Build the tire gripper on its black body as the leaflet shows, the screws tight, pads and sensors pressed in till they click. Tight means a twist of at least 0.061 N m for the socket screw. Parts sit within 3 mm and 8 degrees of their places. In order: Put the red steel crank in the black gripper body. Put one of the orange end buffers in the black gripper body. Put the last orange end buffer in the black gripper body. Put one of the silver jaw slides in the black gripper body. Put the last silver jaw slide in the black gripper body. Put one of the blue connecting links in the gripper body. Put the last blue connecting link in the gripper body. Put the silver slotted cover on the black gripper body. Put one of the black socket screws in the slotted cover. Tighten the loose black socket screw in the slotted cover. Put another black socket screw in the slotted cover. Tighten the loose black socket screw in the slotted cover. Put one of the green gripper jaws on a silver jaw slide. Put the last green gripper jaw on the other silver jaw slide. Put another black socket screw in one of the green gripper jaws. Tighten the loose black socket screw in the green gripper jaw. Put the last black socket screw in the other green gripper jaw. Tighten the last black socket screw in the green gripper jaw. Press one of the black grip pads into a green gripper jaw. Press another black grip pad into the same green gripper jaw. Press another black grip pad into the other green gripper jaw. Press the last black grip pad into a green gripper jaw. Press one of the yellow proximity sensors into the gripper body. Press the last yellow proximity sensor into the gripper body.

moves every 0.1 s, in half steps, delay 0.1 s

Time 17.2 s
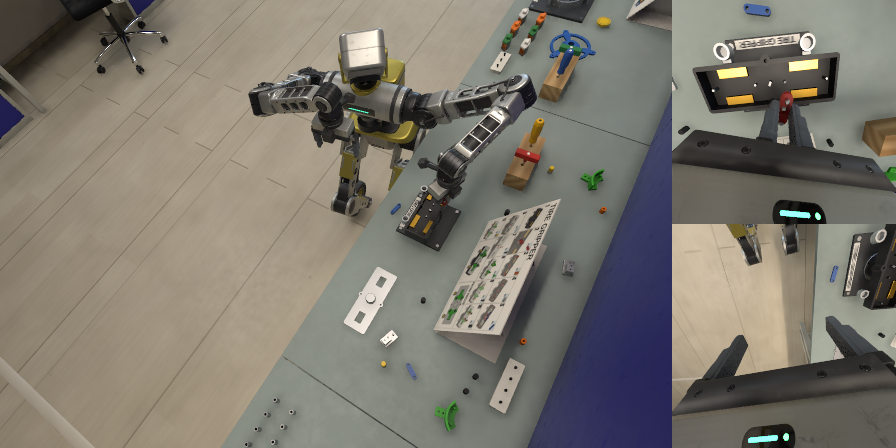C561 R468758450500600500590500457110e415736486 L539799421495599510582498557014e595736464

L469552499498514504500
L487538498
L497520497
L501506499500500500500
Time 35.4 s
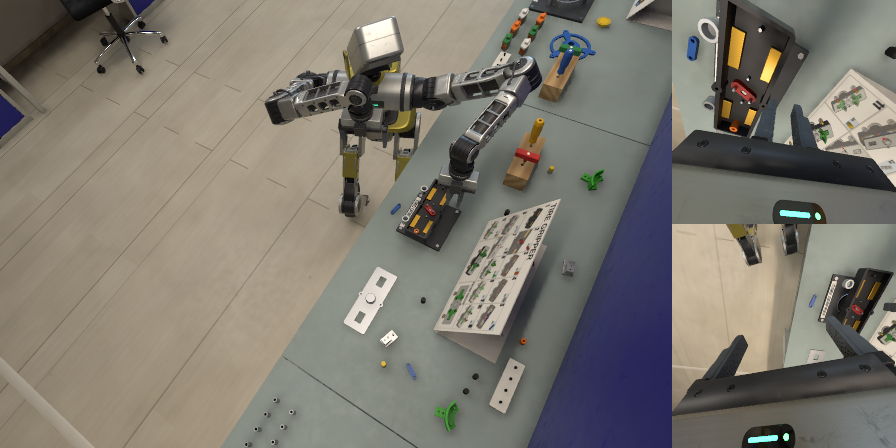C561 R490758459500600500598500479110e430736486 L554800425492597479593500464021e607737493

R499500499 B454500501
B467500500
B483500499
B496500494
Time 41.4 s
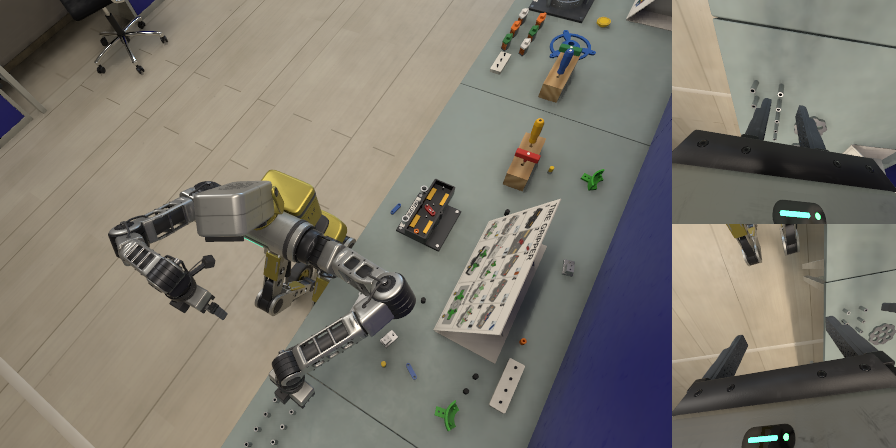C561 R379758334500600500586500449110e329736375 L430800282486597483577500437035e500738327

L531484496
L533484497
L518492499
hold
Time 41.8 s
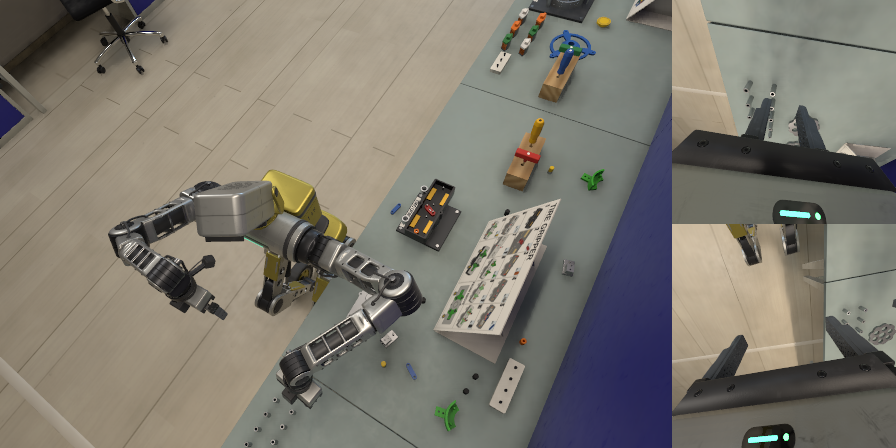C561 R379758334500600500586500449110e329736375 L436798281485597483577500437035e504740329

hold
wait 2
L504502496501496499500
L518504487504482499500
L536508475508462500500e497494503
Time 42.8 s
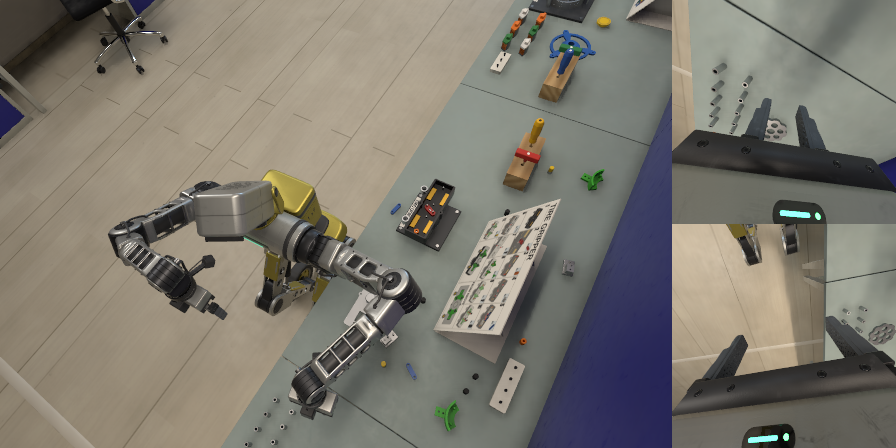C561 R379758334500600500586500449110e329736375 L451800272494599489598504482035e503738330

L649502450512382495500e493484507
L666492459506376492500e493480510
L675480472502376490500e493480510
L676468485496378487500e492482512
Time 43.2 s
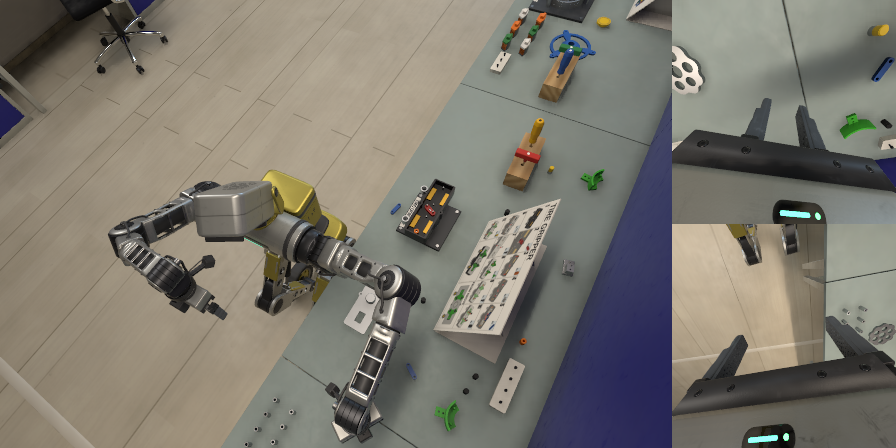C561 R379758334500600500586500449110e329736375 L483800262505600496577499564035e502735332

L669458497491384487500e494482511
L654450508488396487500e494484511
L632448517486410488500e494484511
L607452522486426488500e495488510
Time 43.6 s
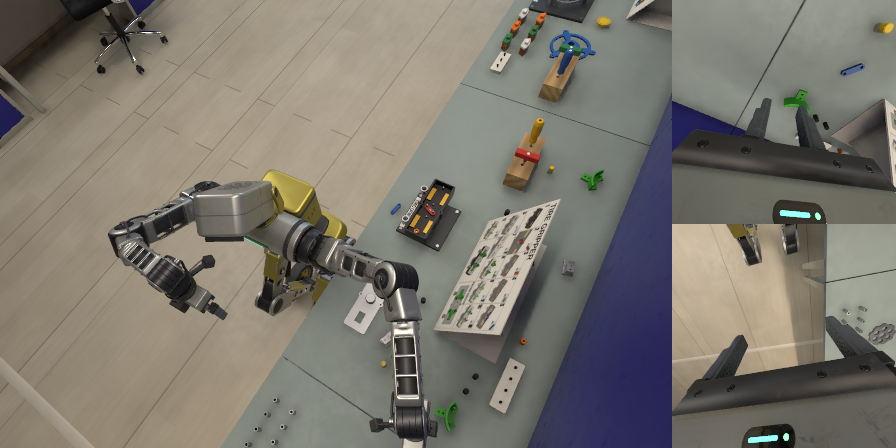C561 R379758334500600500586500449110e329736375 L518791262515599498506501600035e501732335

L579460518489446491500e497492508
L549474512493468493500e497494503
L521488505496486496500
L504498502
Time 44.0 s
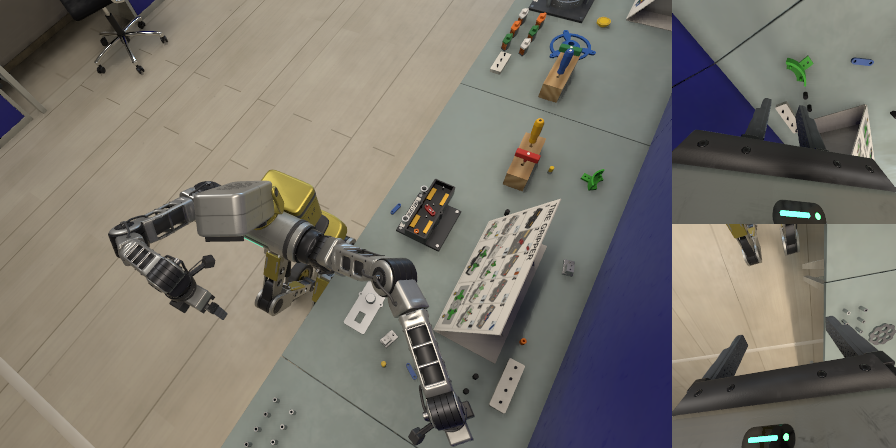C561 R379758334500600500586500449110e329736375 L532784265521598498472508596035e501730336

hold
hold
hold
L501504501503500500500
L508518506506496500500
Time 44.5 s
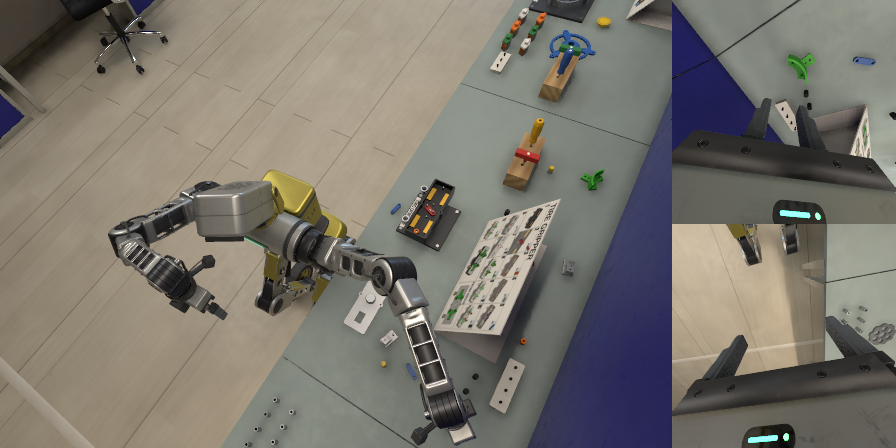C561 R379758334500600500586500449110e329736375 L532784265522598498471509595035e501730336

L521542514508492503500e496510484
L536564524513488502500e495516477
L552578536517482501500e497524470
L566590551518476499500e499532466
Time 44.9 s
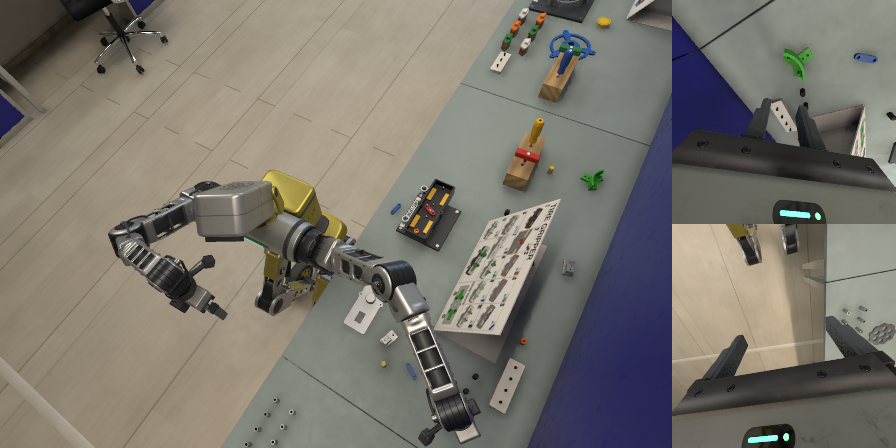C561 R379758334500600500586500449110e329736375 L538794269520598507465501594035e500734331

L579590566519474497500e500536465
L590582580519472491500e501540466
L601566589519470485500e503546468
L606546595516472479500e504546469
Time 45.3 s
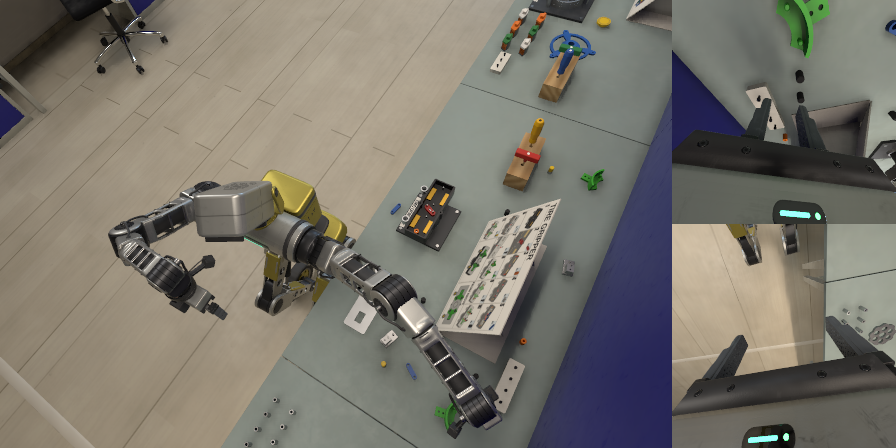C561 R379758334500600500586500449110e329736375 L556813284521595525446490584035e500743324

L606524595515476475500e502542476
L599504591513480472500e507538480
L590488580510484472500e506532486
L578478567510488475500e503532489
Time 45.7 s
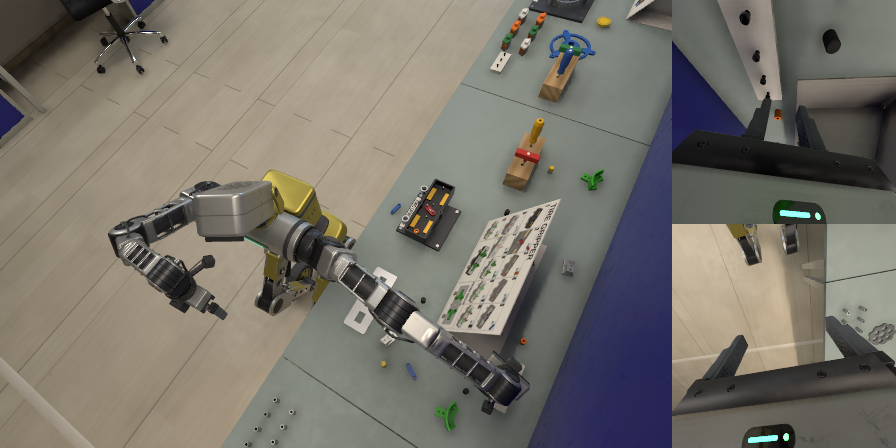C561 R379758334500600500586500449110e329736375 L578817304532587539431493572035e502751320

L560474551509492478500e503524492
L541480533506496483500e503516494
L522488518502498490500e500506497
hold
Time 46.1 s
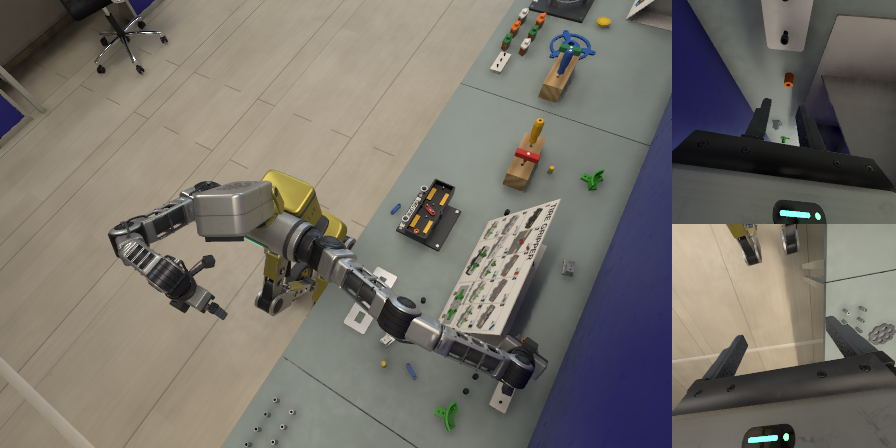C561 R379758334500600500586500449110e329736375 L589812314541579545426500568035e502755319

L501498501501500499500
hold
hold
L500528500
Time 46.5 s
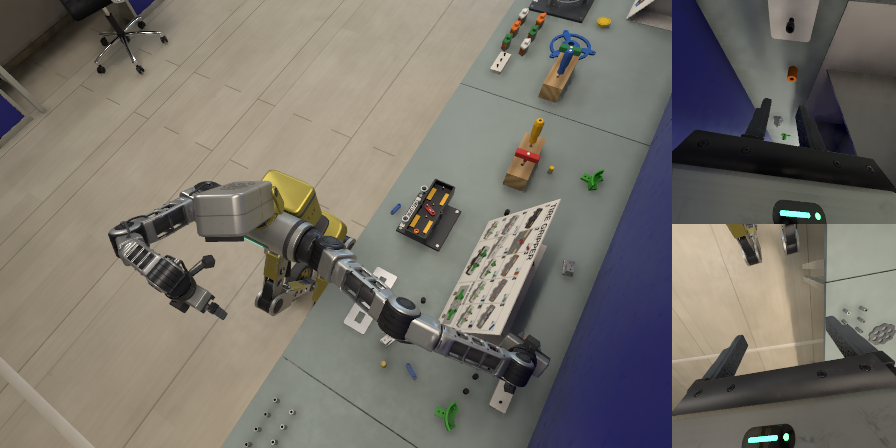C561 R379758334500600500586500449110e329736375 L590812314542579545426500568035e502755319

L500554500
L501554501
L500534500
L500516500
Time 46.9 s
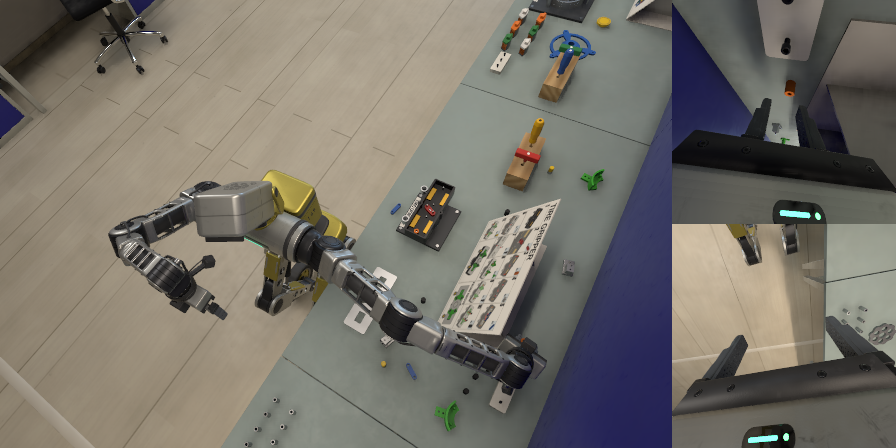C561 R379758334500600500586500449110e330736375 L590821314542579546426500567035e503759318

hold
hold
hold
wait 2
L471474475
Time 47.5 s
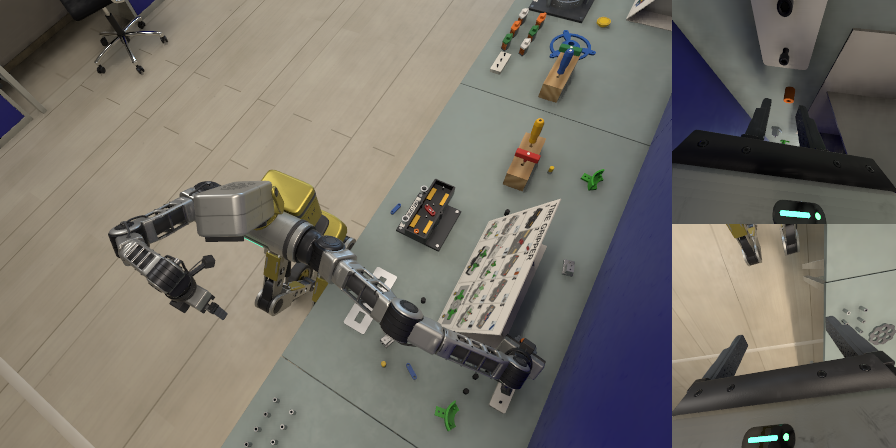C561 R379758334500600500586500449110e329736375 L590822315542579545426500568035e504760318

L443448449
L423436443499500501500
L417444454498500504500
L411450462491504508500
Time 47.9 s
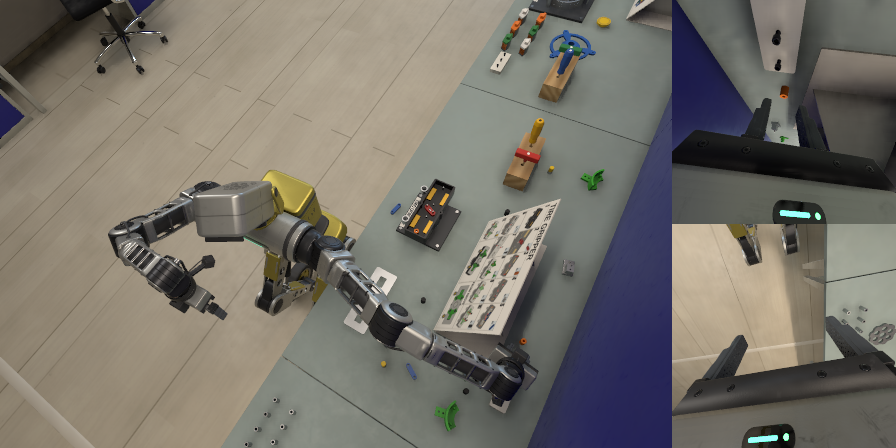C561 R379758334500600500586500449110e330736375 L578812305541579545426500568035e492749314

L402454467485508514500
L398458477484510518500
L399464484485510519500e449414542
L417474489488508516500e498414575
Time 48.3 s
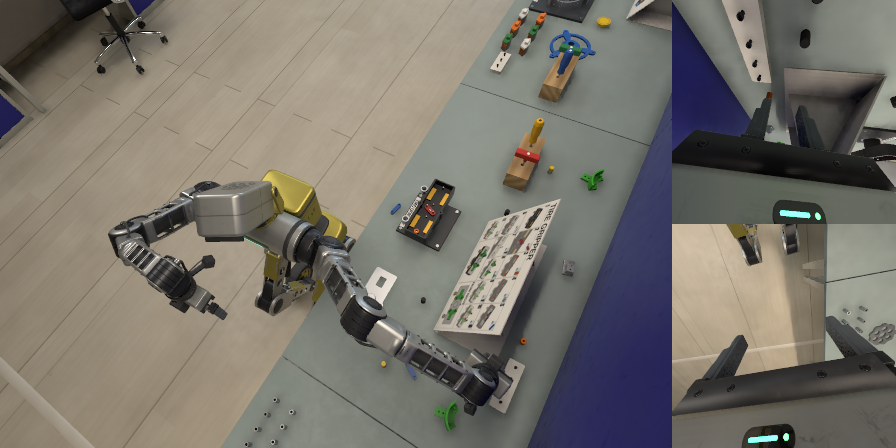C561 R379758334500600500586500449110e330736375 L557802299536587534431500572035e478731319

L438482492490506512500e540430594
L452484492491506511500e553452590
L452484492493506510500e546470577
L434478490490506512500e549476583
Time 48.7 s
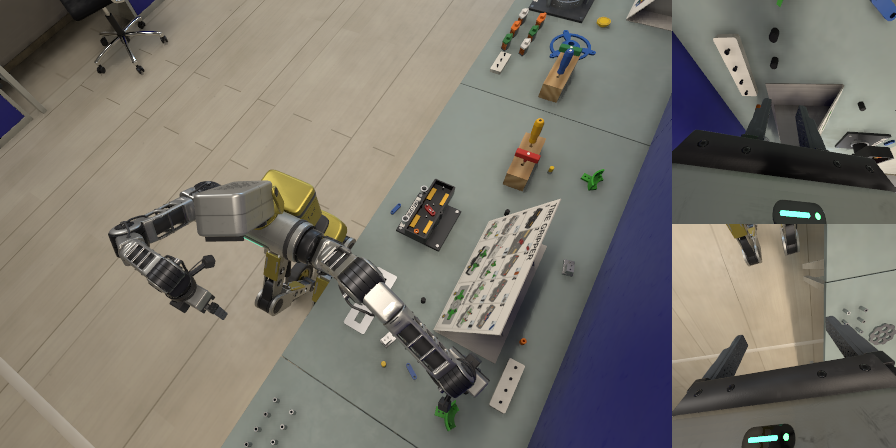C561 R379758334500600500586500449110e329736375 L544798297529592526435500576035e486719337

L410472488486508518500e553484593
L397464488485510519500e549492588
L393464487485510519500e542502573
L392464485486510521500e543512556
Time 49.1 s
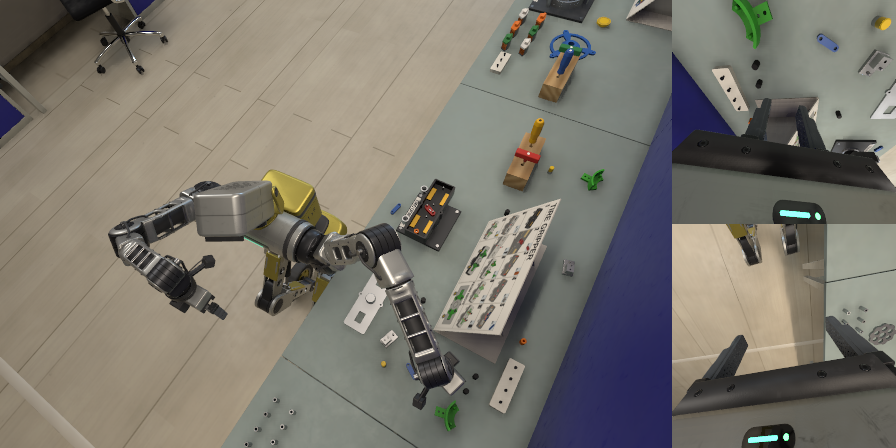C561 R379758334500600500586500449110e329736375 L524792295520597514440500580035e496717355

L390466487488512522500e548524543
L397468488488510522500e545530529
L410472490491508519500e540532514
L430478491492508515500e535530503
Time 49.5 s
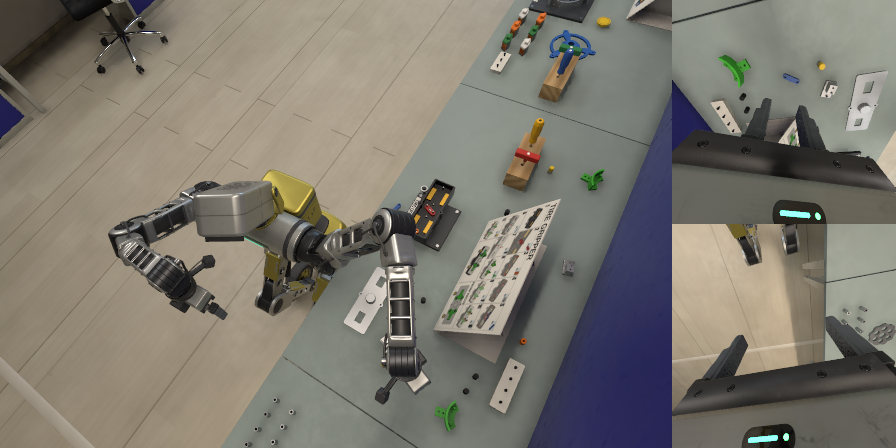C561 R379758334500600500586500449110e329736375 L502784292506600503446501584035e505722362

L452486492494506511500e530528497
L475494496e519520497
L489498500
L497500500
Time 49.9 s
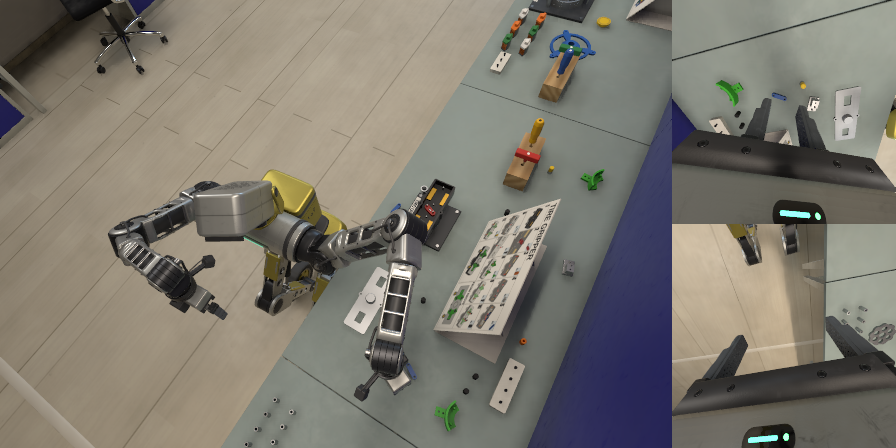C561 R379758334500600500586500449110e329736375 L493781291500600500449500586035e509726361

hold
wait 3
L503500500
hold
hold
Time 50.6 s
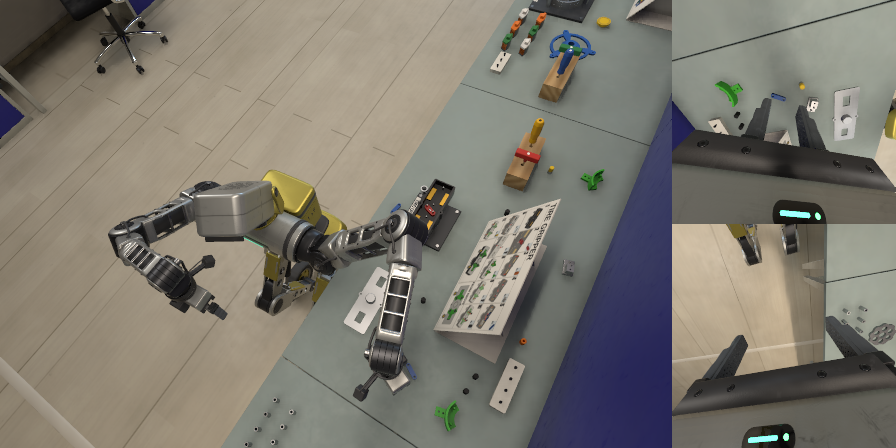C561 R379758334500600500586500449110e329736375 L493781291500600500449500586035e509726361

hold
B500500503
B500500514
B500500531
R503500500 L501500501 B500500544
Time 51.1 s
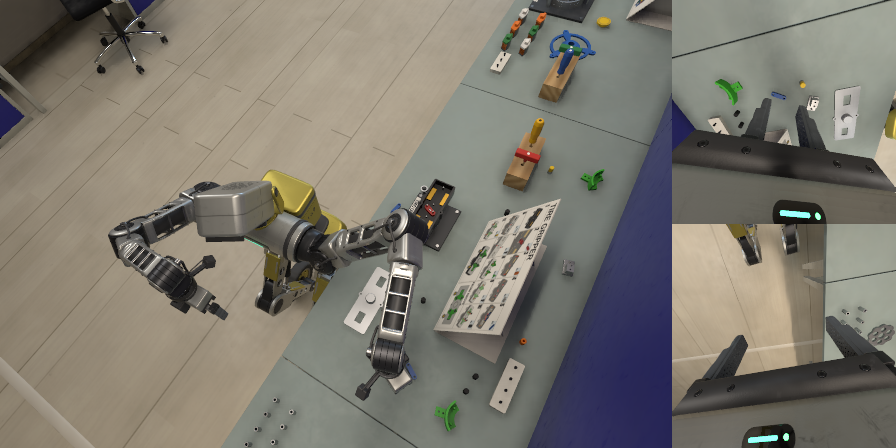C561 R381758333500600500587500452110e331736372 L497781293500600500447500585035e511726366

B500500545
L501500501 B500500533
B498500514
R497500500 L497500497 B490500502
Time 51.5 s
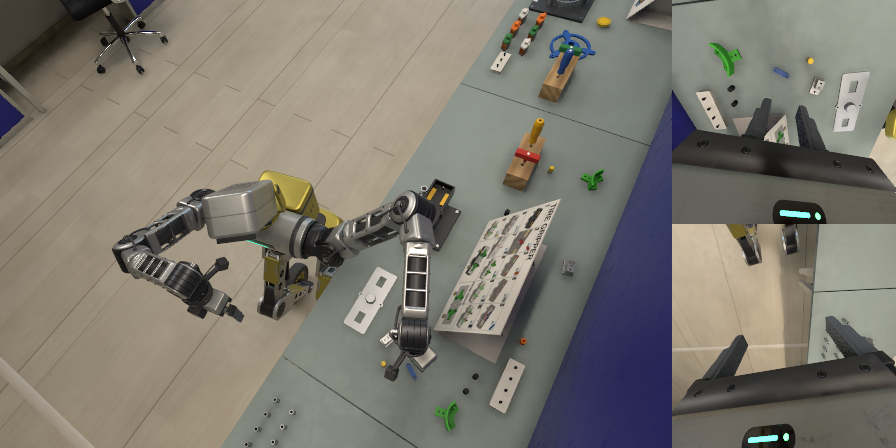C561 R391758330500600500592500462110e336736364 L510781303500600500438500578035e516726376

B476500498
B461500499
L503498506499500501500 B450500500
B443500500
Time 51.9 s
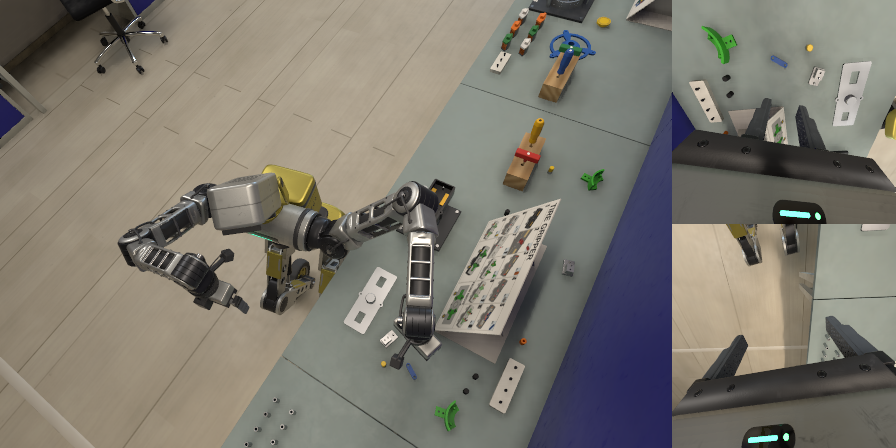C561 R394758341500600500592500461110e341736378 L514781314500600500438500578035e521726389

B442500500
B446500500
B455500501
B468500500
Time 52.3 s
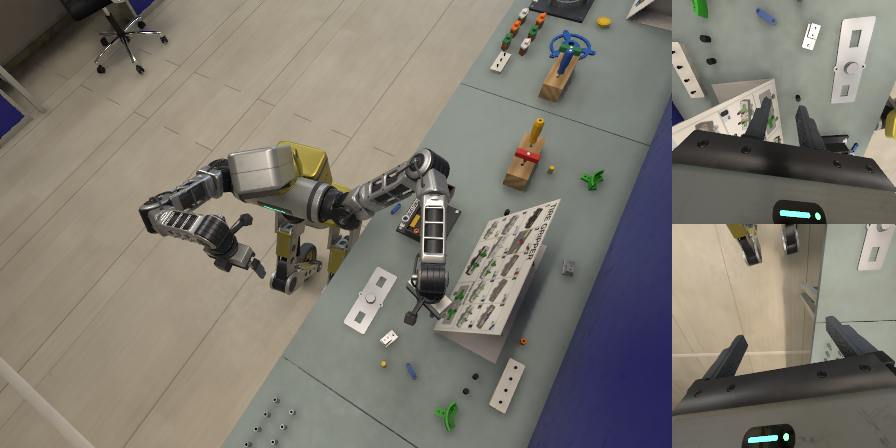C561 R404758364500600500592500462110e350736399 L523781336500600500438500578035e530726410

B484500500
B500500500
B515500500
B529500500
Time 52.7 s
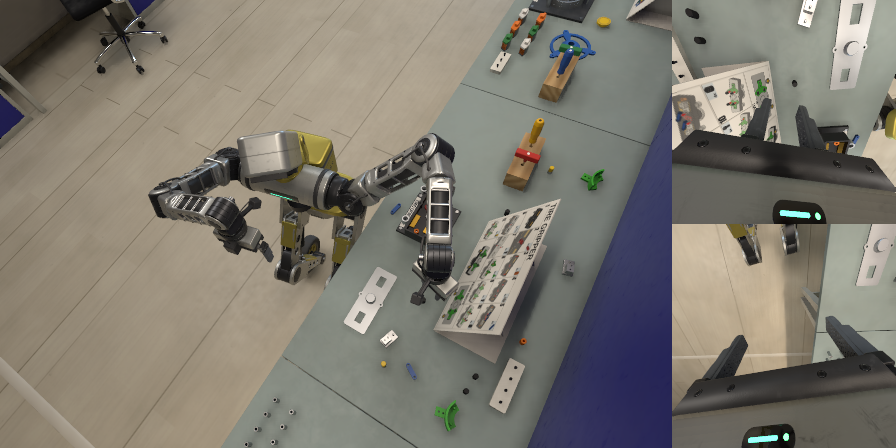C561 R406758368500600500592500462110e351736401 L525781341500600499438500578035e531726412

B542500500
B552500500
B558500500
B561500500
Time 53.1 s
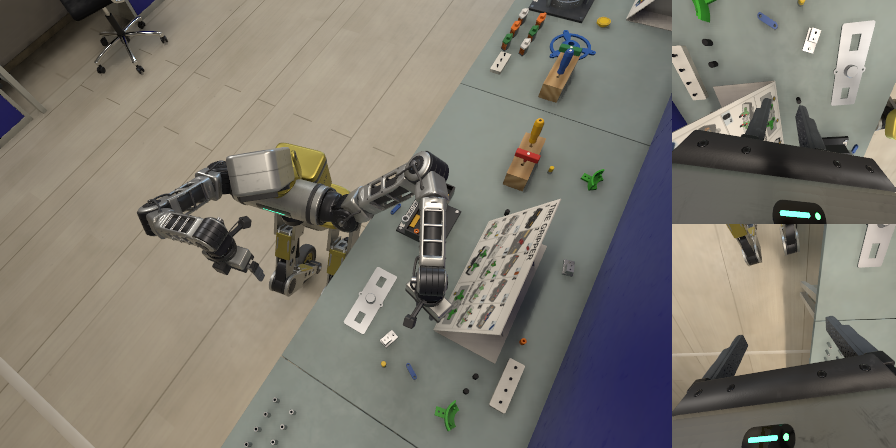C561 R399758351500600500592500461110e343736381 L518781324500600500438500578035e523726393

B561500500
B558500500
B552500500
B542500500
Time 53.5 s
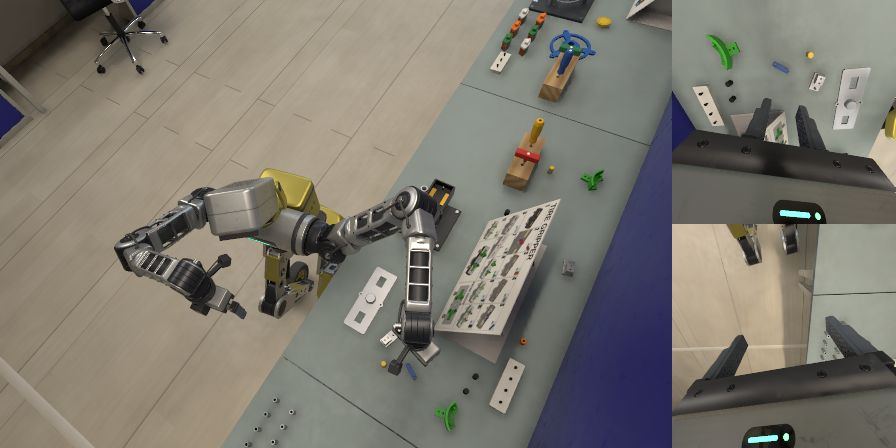C561 R389758327500600500592500461110e333736358 L508781300500600500438500578035e513726369

B530500500
B516500500
B504500495
B499500481
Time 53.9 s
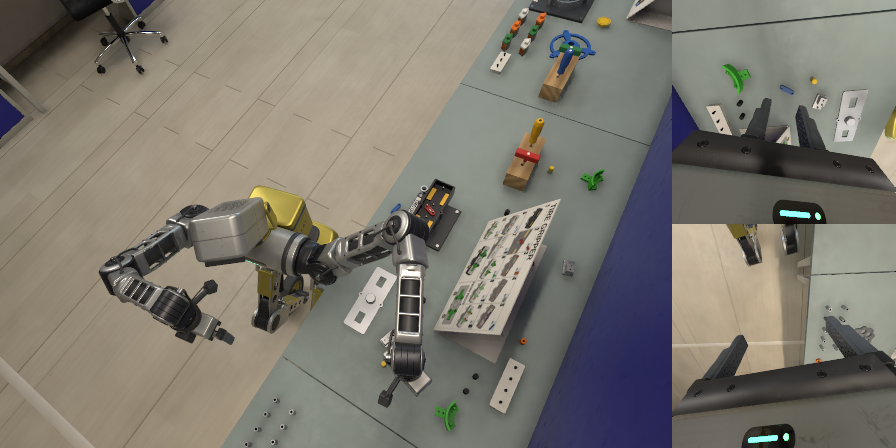C561 R384758316500600500592500461110e330736351 L503781289500600500438500579035e510726361

L499498501 B499500463
R496500498 B500500452
L497500497 B500500454
B501500466
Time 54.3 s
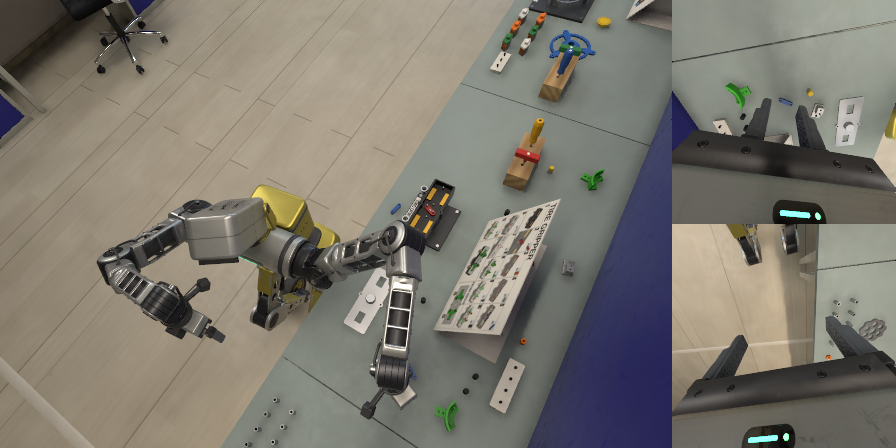C561 R375758320500600500587500451110e324736361 L491781280500600500447500585035e504726349

B501500484
L503502500
R503500500
L501500501
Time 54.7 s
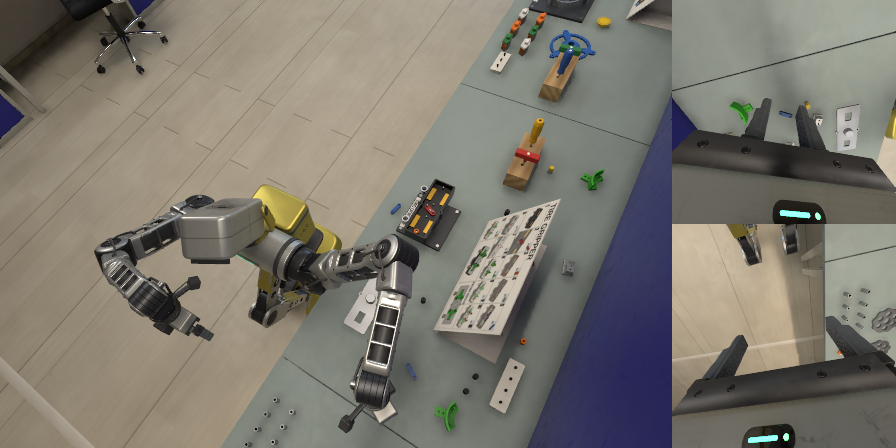C561 R372758322500600500585500448110e323736363 L486781276500600500451500587035e503726347

hold
hold
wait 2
L501504499501498501500
L510516496507496505500e498500489
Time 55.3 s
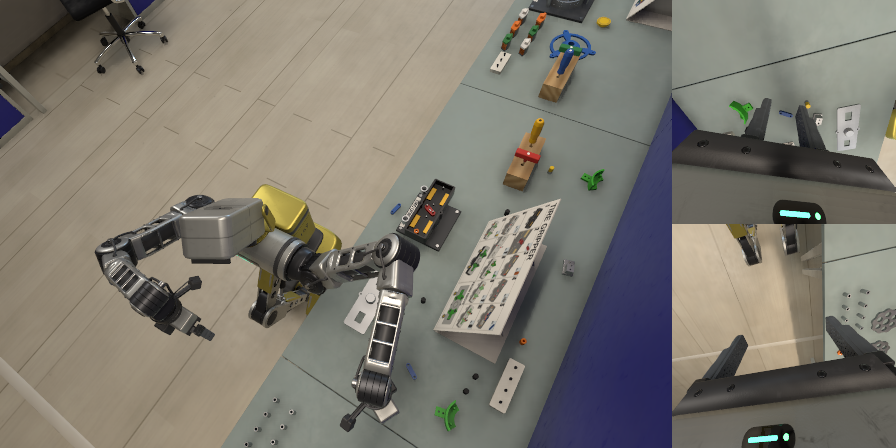C561 R372758322500600500585500448110e323736363 L486781276499600500450500587035e503727346

L520534492514490509500e494500476
L532548487518484514500e490500466
L546562488521478516500e488504454
L564570487519474515500e487508447
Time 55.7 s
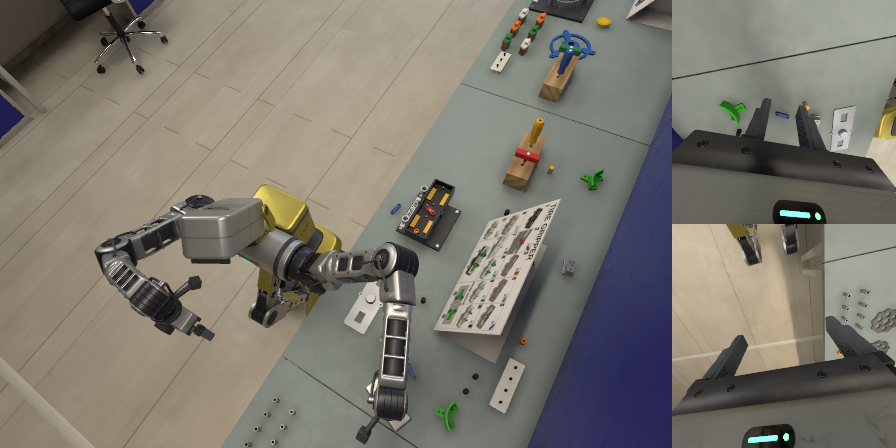C561 R372758322500600500585500448110e323736363 L493791274489599512442484580035e501727339

L585576490516468512500e485512443
L606574495513464505500e484516438
L626568504510462496500e484522438
L643554510503464486500e484526441
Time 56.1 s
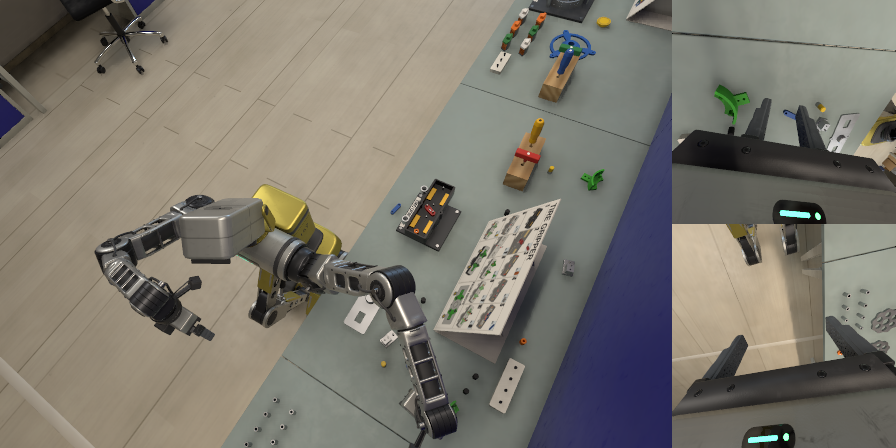C561 R372758322500600500585500448110e323736363 L514807273481596519424473560035e498731326

L652534515500470476500e485530446
L653512519499478469500e488532451
L644494520497484464500e491530457
L628478518497492462500e490526466
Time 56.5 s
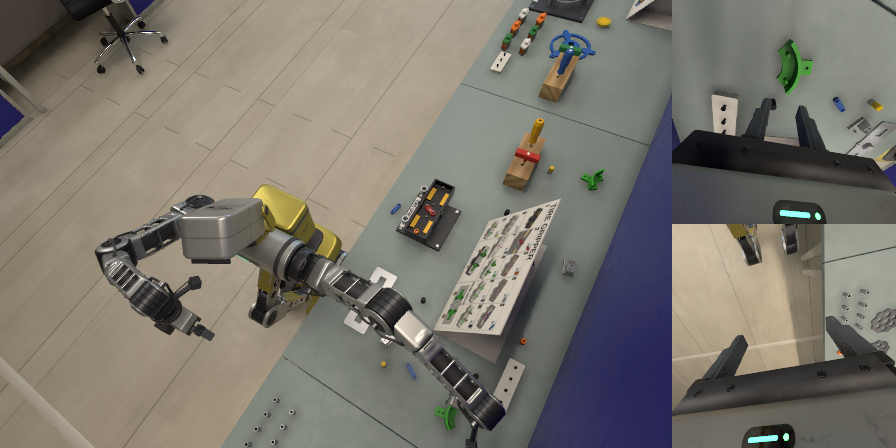C561 R372758322500600500585500448110e323736363 L546811277497599516411490545035e496738316

L604468513500498465500e491524473
L580468508500502470500e495518480
L555474504499504479500e496512484
L531484501502502487500
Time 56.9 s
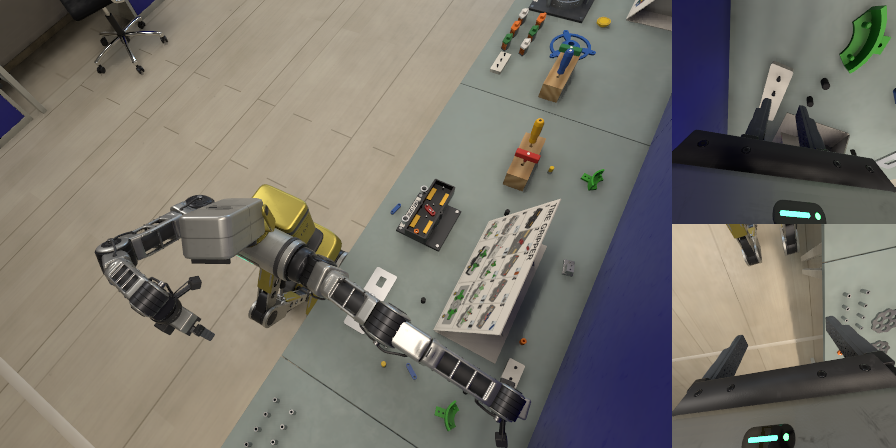C561 R372758322500600500585500448110e323736363 L564805279518597515411509545035e495742311

L513492499
hold
hold
hold
hold
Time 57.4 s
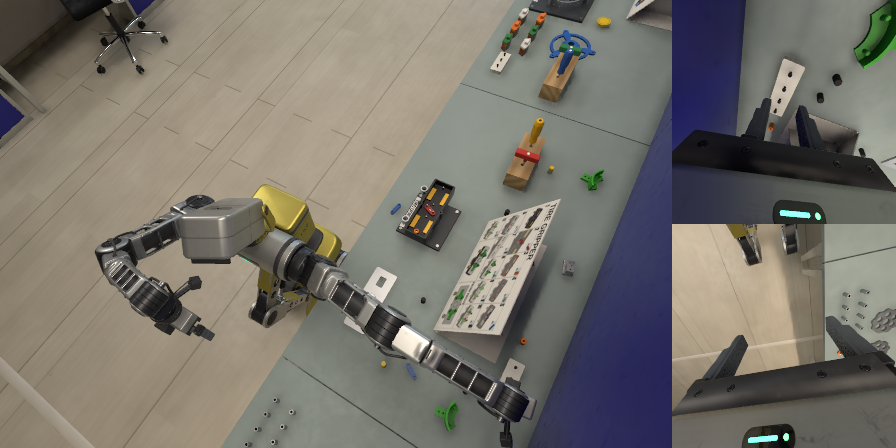C561 R372758322500600500585500448110e323736363 L566804279520597516411511545035e495743310

L501502501
L508510509501500499500
L524528529510500496500
L546550559523500495500e520548490
L567564591531498493500e530572489
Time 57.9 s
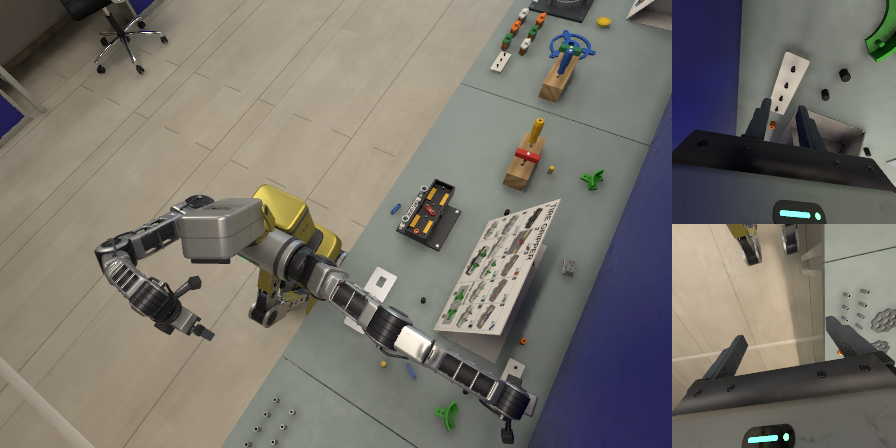C561 R372758322500600500585500448110e323736363 L571809286522595524412509546035e498748310

L577566614537498490500e538580497
L577554625540498490500e539582510
L566536619536498492500e537568517
L550522596527500494500e528548518
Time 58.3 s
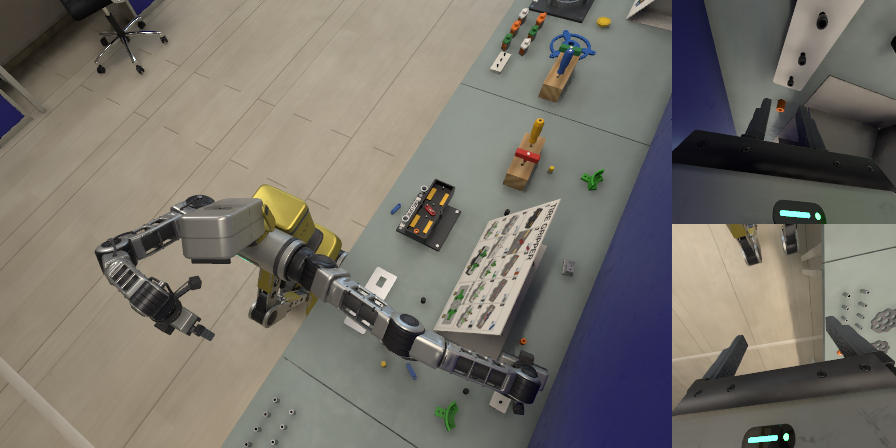C561 R372758322500600500585500448110e323736363 L587821311527583549411502546035e506765311

L527510556516500496500
L510502523
hold
hold
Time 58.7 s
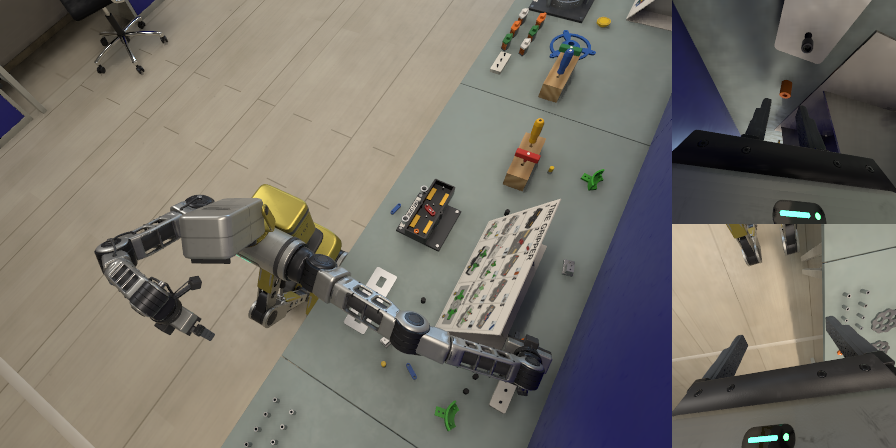C561 R372758322500600500585500448110e323736363 L590822318528579554411500546035e508768313

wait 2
L500496497501500499500
L500494497
hold
L500502500
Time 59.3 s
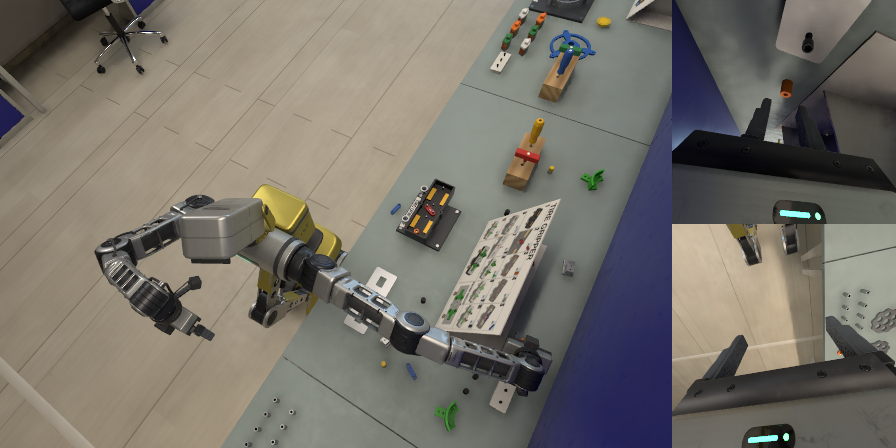C561 R372758322500600500585500448110e323736363 L590821318529579555411500546035e508768313

L500504500
hold
hold
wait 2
L497510494
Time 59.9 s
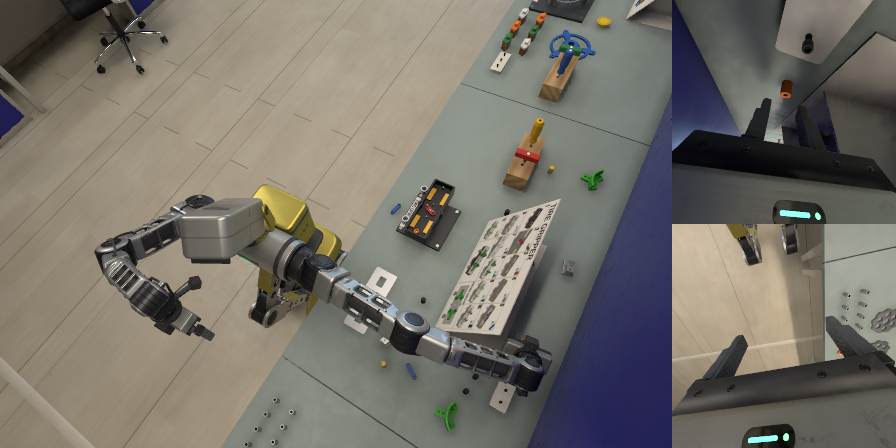C561 R372758322500600500585500448110e323736363 L590822318529579555411500546035e508768313

L496520490
L499524493
L500522497
L500520500
